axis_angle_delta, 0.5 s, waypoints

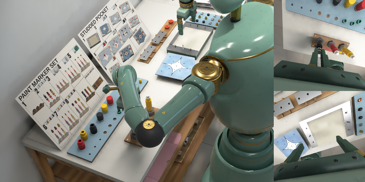R 466 -242 143, 0 0 -100, 0 -100 0, 110. L 356 381 147, 0 0 -100, 17 -98 0, 11. Base. Camera -441 1212 1379, 48 -54 -69, -81 -58 -11

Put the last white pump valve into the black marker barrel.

right position: 0.0 0.0 0.0; rotation: 0.78 -0.52 -0.34 0.1
left position: 0.0 0.0 -0.4; rotation: -0.95 -0.14 -0.27 0.3; gripper: 0.0
base: 0.0 0.0 0.0
